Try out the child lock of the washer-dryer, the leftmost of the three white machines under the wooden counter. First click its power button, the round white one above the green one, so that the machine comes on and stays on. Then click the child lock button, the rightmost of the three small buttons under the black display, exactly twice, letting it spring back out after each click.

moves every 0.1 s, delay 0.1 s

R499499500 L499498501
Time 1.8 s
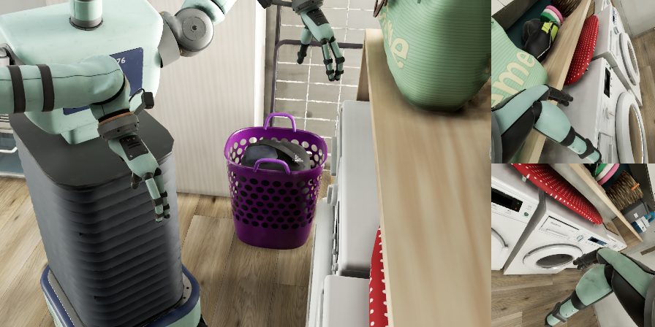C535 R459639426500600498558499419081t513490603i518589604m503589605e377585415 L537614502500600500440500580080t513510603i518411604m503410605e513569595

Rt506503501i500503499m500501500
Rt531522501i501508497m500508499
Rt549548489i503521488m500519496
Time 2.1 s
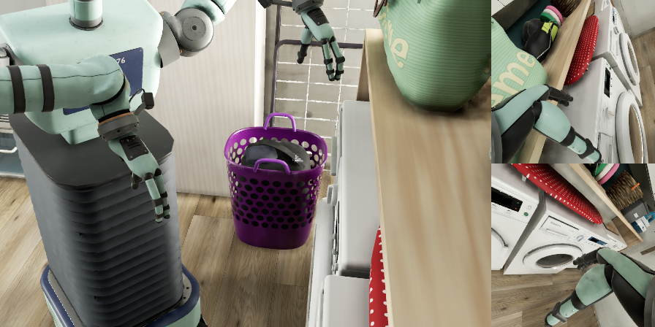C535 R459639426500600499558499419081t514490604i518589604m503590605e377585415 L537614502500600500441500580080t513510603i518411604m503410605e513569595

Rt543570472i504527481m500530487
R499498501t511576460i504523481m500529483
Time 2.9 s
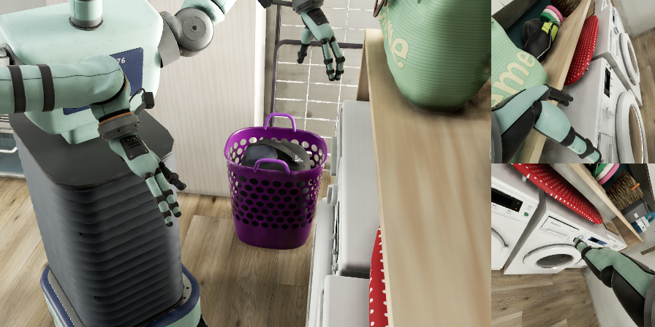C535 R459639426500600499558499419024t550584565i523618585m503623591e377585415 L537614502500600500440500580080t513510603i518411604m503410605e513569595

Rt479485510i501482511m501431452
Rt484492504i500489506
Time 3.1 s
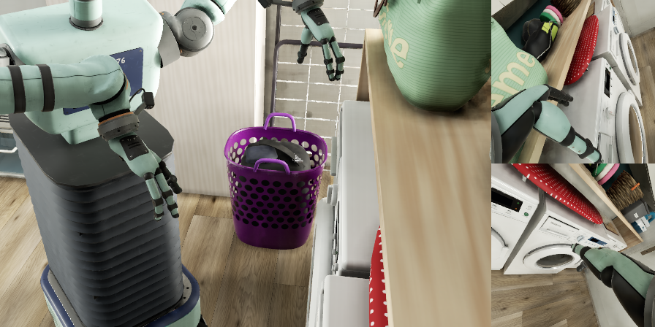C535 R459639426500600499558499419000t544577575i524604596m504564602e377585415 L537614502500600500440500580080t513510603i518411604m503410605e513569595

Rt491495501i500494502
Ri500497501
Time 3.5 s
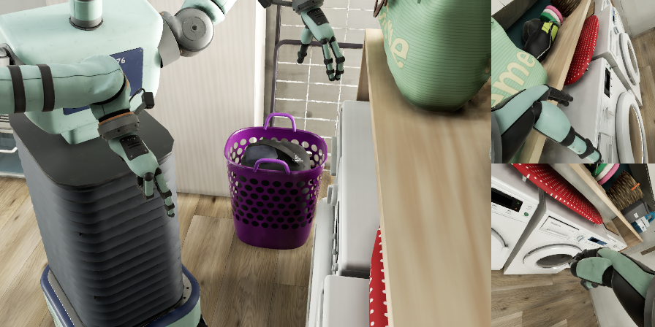C535 R459639426500600499558499419000t527568579i524592602m504534555e377585415 L537614502500600500440500580080t513510603i518411604m503410605e513569595

R504505499500493496500
R508509498500489494500t500499500
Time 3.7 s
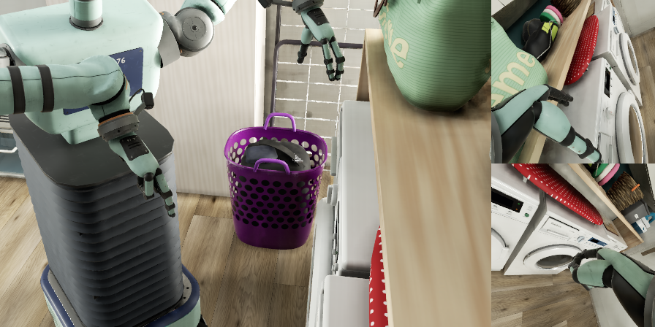C535 R460639426501600498560498420000t528566579i524592602m504534554e377586415 L537614502500600500440500580080t513510603i518411604m503410605e513569595

R511512496500486492500
R513514495500485490500
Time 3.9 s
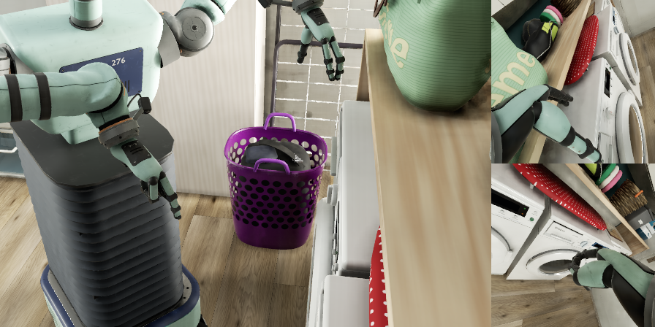C535 R462642425505600499566496425000t528566579i524592602m504534554e375589414 L537614502500600500440500580080t513510603i518411604m503410605e513569595

R514516495500484489500
R515517496501484488500
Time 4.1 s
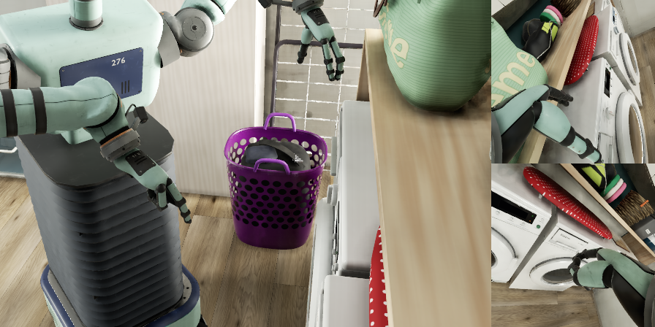C535 R465645424512599500574491433000t528565579i524592602m504534554e373594412 L537614502500600500440500580080t513510603i518411604m503410605e513569595

R516518496502485488500
R518519494503486487500
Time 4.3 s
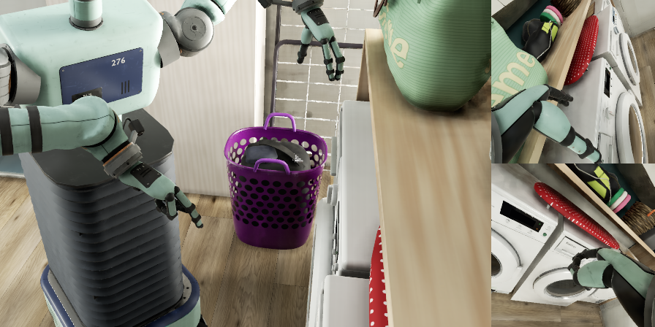C535 R469649423520598502581485443000t528565579i524592602m504534554e371600411 L537614502500600500440500580080t513510603i518411604m503410605e513569595

R521520494503487486500
R523521496503488485500
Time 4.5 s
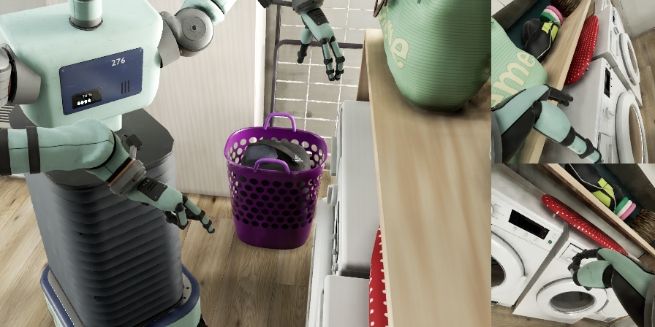C535 R474654422528596507585479451000t528565579i524592602m504534554e370606410 L537614502500600500440500580080t513510603i518411604m503410605e513569595

R525522498504490484500 L499499501
R528522499505492483500
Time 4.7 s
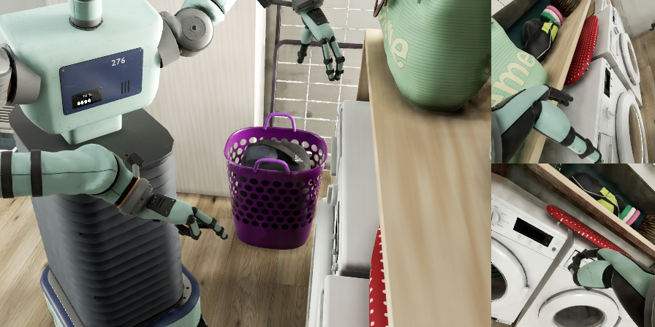C535 R479659421537592512586470459000t528565579i524592602m504534554e371613410 L537614502500600500440500580080t513510603i518411604m503410605e513569595

R530523500505495482500
R533524502505498481500e518566516
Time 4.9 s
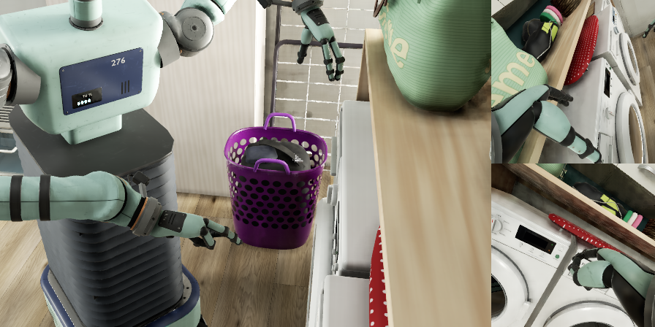C535 R486664421547586518585462463000t528565579i524592602m504534554e374622410 L537614502500600500440500580080t513510603i518411604m503410605e513569595

R536524504505502481500e521578527
R535522506504506481500e524583541
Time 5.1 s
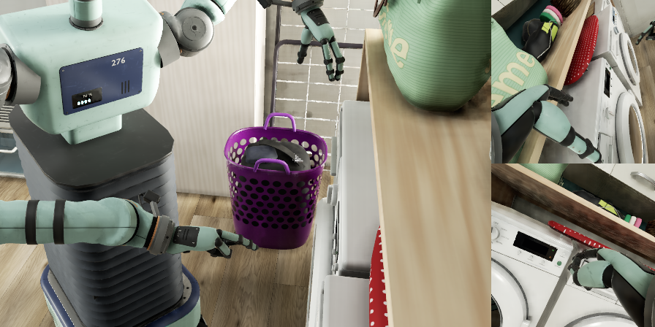C535 R494669421558578523580452463000t528565579i524592602m504534554e378635413 L537614502500600500440500580080t513510603i518411604m503410605e513569595

R533519508502509482500
R530514510501512484500e529568562
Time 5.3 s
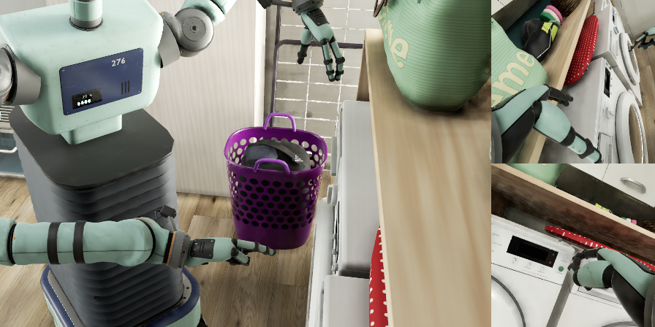C535 R503674422569569524571443459000t528565579i524592602m504534554e383652421 L537614502500600500440500580080t513510603i518411604m503410605e512569595

R526510511501513486500
R519507509500511489500
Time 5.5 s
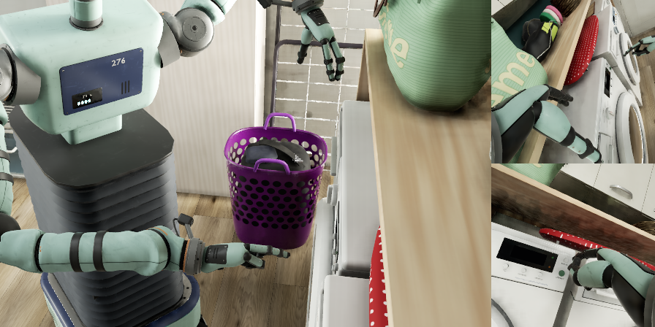C535 R510677424578560518561436453000t528565579i524592602m504534554e389667433 L537614502500600500440500580080t513510603i518411604m503410605e512569595

R513505507499509492500
R508503505500507495500
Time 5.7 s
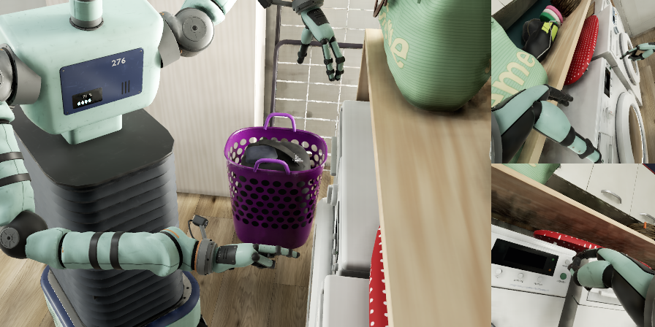C535 R515678426584553512551431449000t528565579i524592602m504534554e395675445 L537614503500600500440500580080t513510603i518411604m503410605e512569595

hold
R499499501500501499500
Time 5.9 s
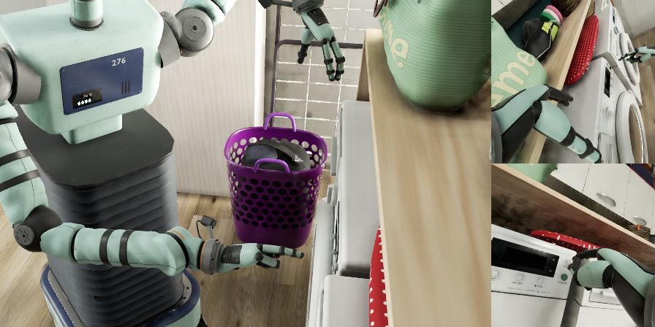C535 R517679427586550508546429447000t528565579i524592602m504534554e398678453 L537614502500600500440500580080t513510603i518411604m503410605e513569595

hold
R499498500
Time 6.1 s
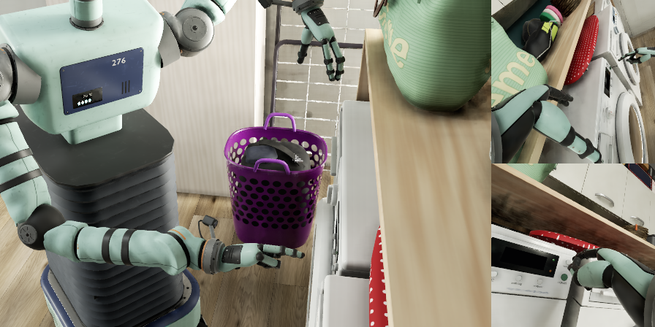C535 R517680427587549507545429446000t528565579i524592602m504534554e398678454 L537614502500600500440500580080t513510603i518411604m503410605e513569595

R506499496
R515501490
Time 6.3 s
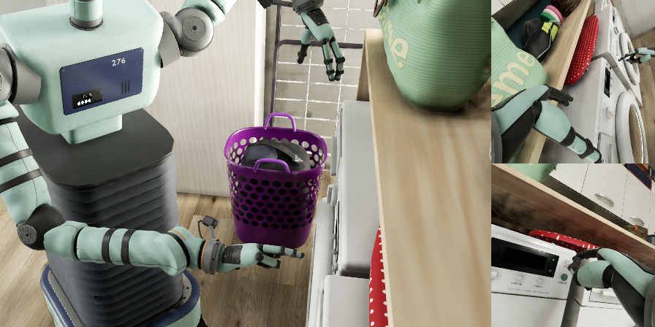C535 R517680427587549507545429446000t528565579i524592602m504534554e398678454 L537614502500600500440500580080t513510603i518411604m503410605e513569595

R520502489
R520502491
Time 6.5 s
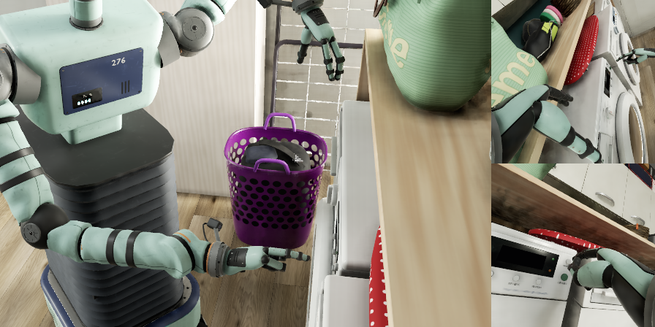C535 R521680425587549507545429446000t528565579i524592602m504534554e402676452 L537614503500600500440500580080t513510603i518411604m503410605e513569595

R517500494
R514498496
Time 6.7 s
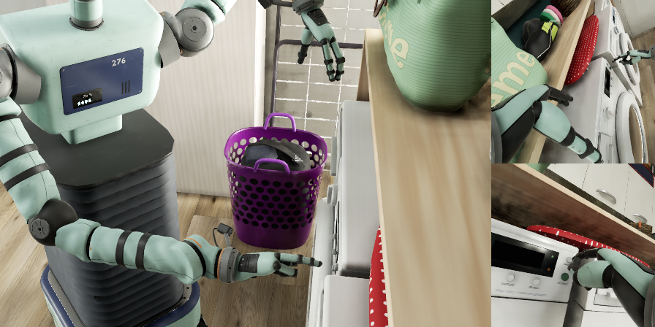C535 R525681423587549508545429446000t528565579i524592602m504534554e407672450 L538614502500600500440500580080t513510603i518411604m503410605e513569595

R511497497
R508497498e513486497 L498498501
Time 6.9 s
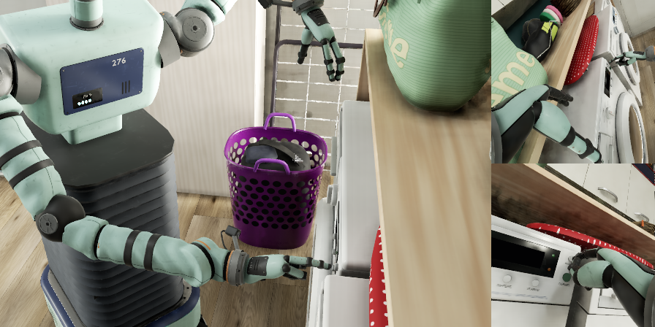C535 R529681422587549508545429446000t528565579i524592602m504534554e411668450 L537614502500600500440500580080t513510603i518411604m503410605e513569595

R498498501
R486498505
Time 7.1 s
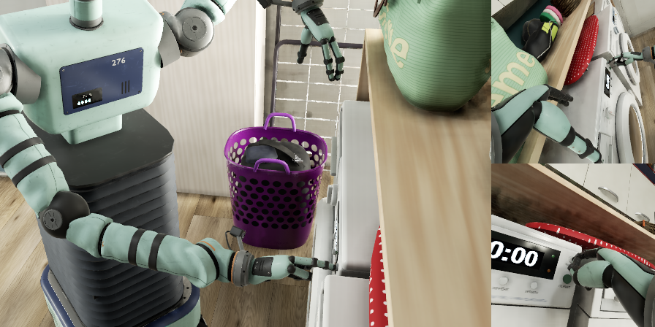C535 R531681421587549507544428446000t528565579i524590603m504534554e413666449 L537614502500600500440500580080t513510603i518411604m503410605e512569595

R484498505i500502499
R490497502i500501500
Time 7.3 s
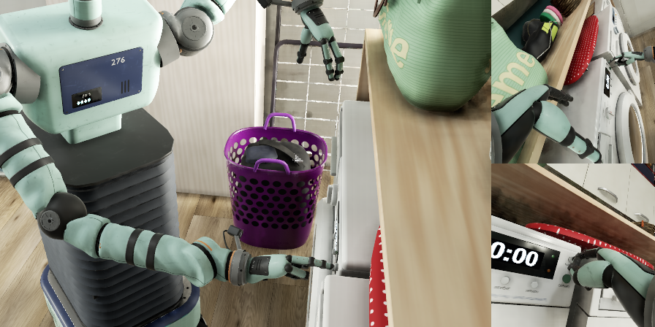C535 R529681422587549507545429446000t528565579i524592602m504534554e410669450 L537614502500600500440500580080t513510603i518411604m503410605e513569595

hold
hold
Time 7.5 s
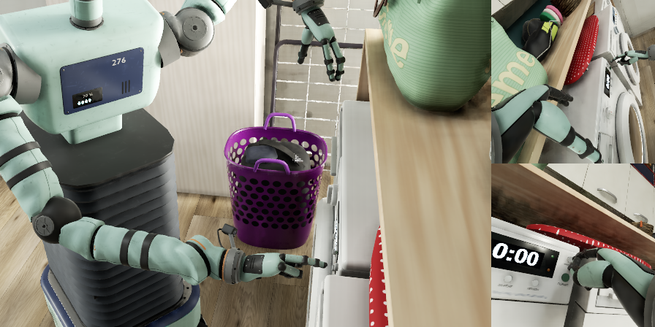C535 R527681422587549507545429446000t528565579i524593602m504534554e408671450 L538614502500600500440500580080t513510603i518411604m503410605e513569595

R499498501
hold
hold
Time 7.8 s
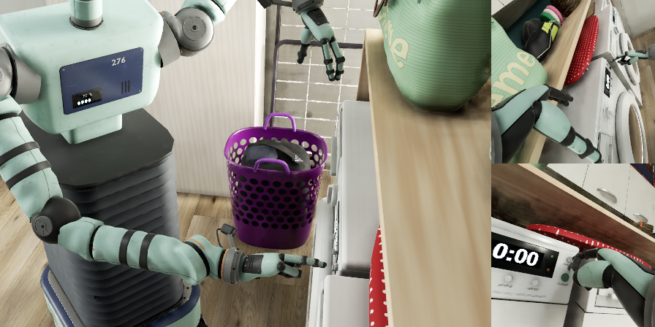C535 R526681422587549507545429446000t528565579i524593602m504534554e408671450 L537614502500600500440500580080t513510603i518411604m503410605e513569595

R498496501
hold
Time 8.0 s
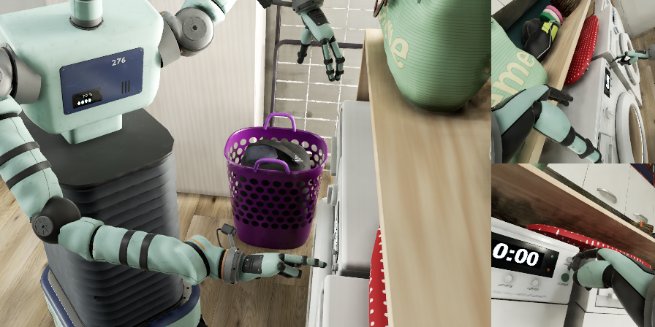C535 R526681422587549507545429446000t528565579i524593602m504534554e408671450 L537614502500600500441500580080t513510603i518411604m503410605e513569595

hold
hold
R496506508
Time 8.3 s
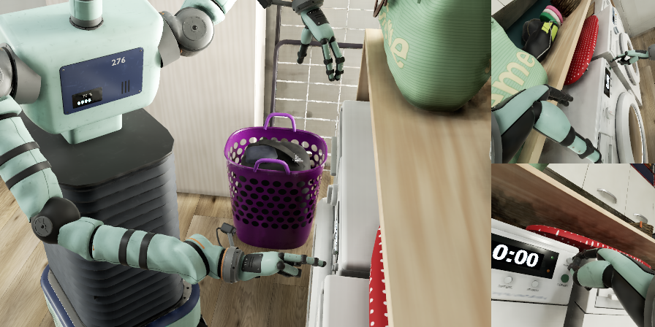C535 R526680422587549507545429446000t528565579i524593602m504534554e408671450 L537614502500600500440500580080t513510603i518411604m503410605e513569595

R494515516
R495523523
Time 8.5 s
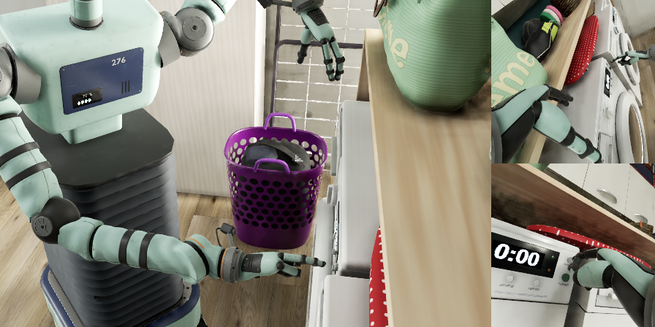C535 R526682424587549507545429446000t528565579i524593602m504534554e407672451 L537614502500600500440500580080t513510603i518411604m503410605e513569595

R498526527
R504522523
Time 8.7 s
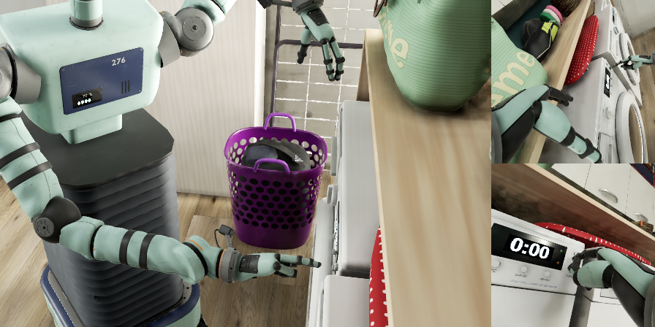C535 R525687429587549507545429446000t528565579i524593602m504534554e406675456 L537614502500600500440500580080t513510603i518411604m503410605e513569595

R510515517
R514508509e519488500
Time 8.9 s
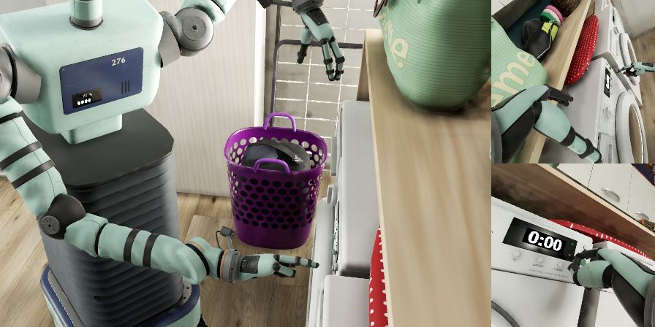C535 R526693434587549507545429446000t528565579i524593602m504534554e408676460 L537614503500600500440500580080t513510603i518411604m503410605e513569595

R516503502
R514500498
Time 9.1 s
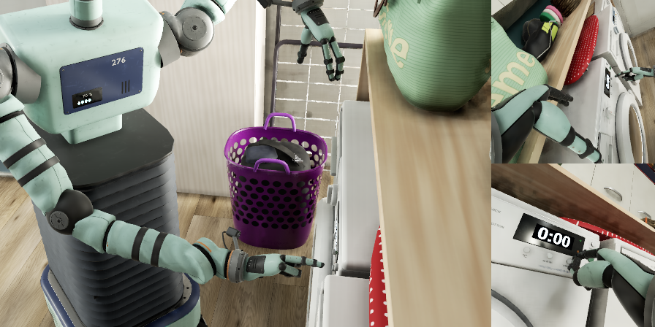C535 R529695436587549507545429446000t528565579i524593602m504534554e412674460 L537614503500600500440500580080t513510603i518411604m503410605e513569595

R509498498
R494497500e496501496
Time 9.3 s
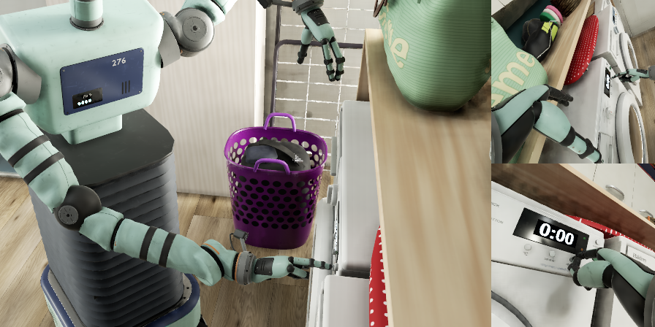C535 R533696436587549507545429446000t528565579i524593602m504534554e417670459 L537614502500600500440500580080t513510603i518411604m503410605e512569595

R486498503
R493499503
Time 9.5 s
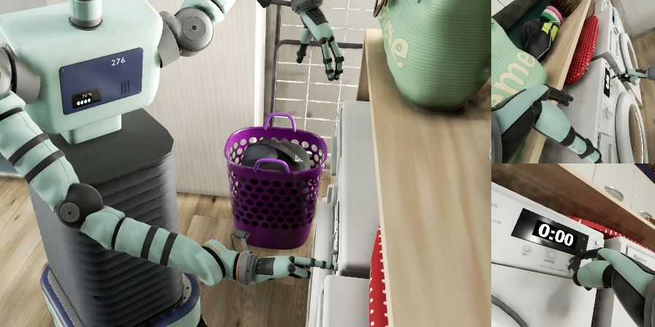C535 R532695436587549507544428446000t528565579i524592602m504534554e416670459 L537614503500600500441500580080t513510603i518411604m503410605e512569595

R504497500e509491495
R510497499
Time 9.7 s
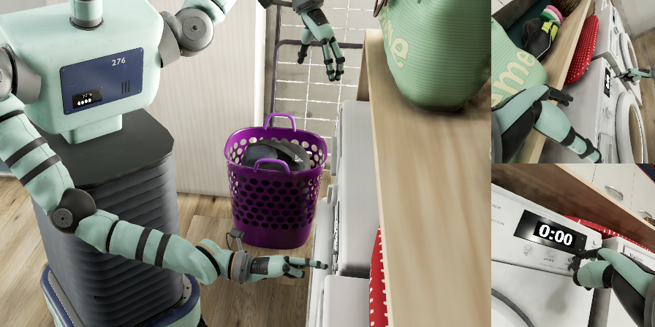C535 R531696436587549507545429446000t528565579i524592602m504534554e413672459 L537614502500600500440500580080t513510603i518411604m503410605e513569595

R507497499
R494498502
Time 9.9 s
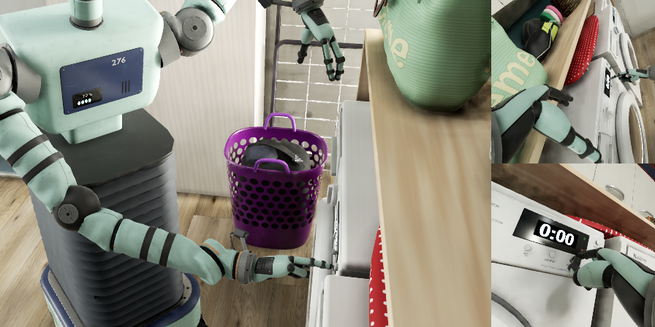C535 R533696436587549507545429446000t528565579i524592602m504534554e417669458 L537614502500600500440500580080t513510603i518411604m503410605e513569595

R485499504i500501499
R487499502
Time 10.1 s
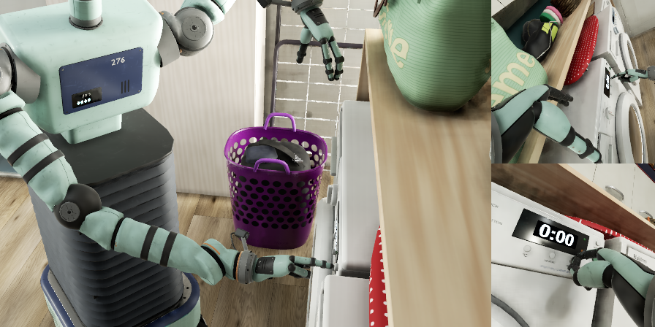C535 R532695436587549507544428446000t528565579i524592602m504534554e416670458 L537614502500600500441500580080t513510603i518411604m503410605e513569595

R494497501
hold
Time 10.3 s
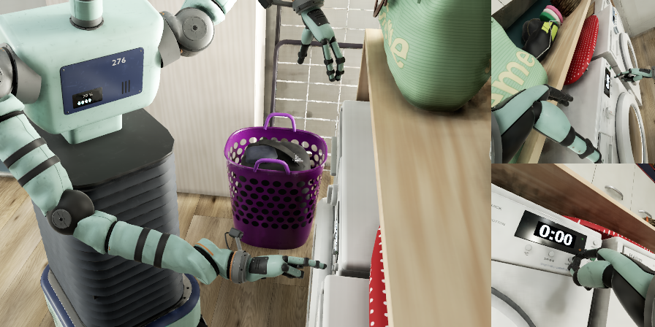C535 R530696436587549507545429446000t528565579i524592602m504534554e412673459 L538614502500600500440500580080t513510603i518411604m503410605e513569595

hold
R481496503
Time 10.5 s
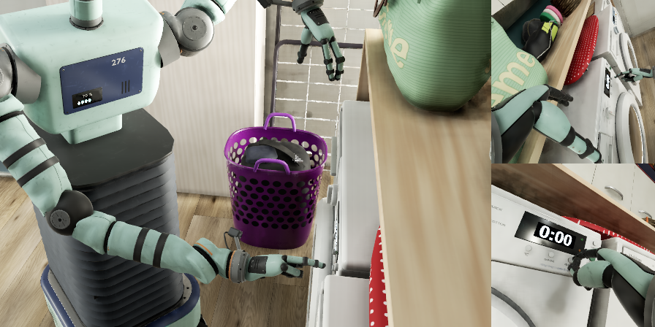C535 R529696437587549507545429446000t528565579i524592602m504534554e411673459 L537614502500600500440500580080t513510603i518411604m503410605e513569595

R464493506
R455489507
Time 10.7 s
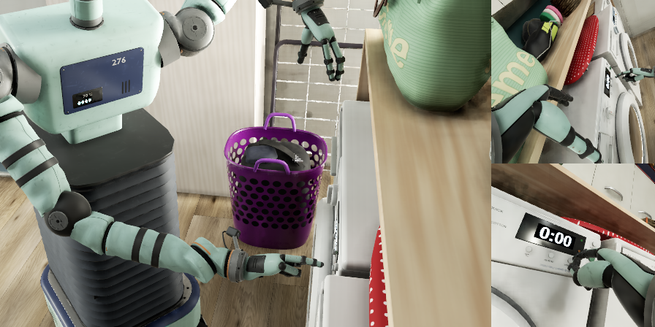C535 R526695437586550507545429446000t528565579i524592602m504534554e408676460 L538614502500600500441500580080t513510603i518411604m503410605e513569595

R454487508
R461489507
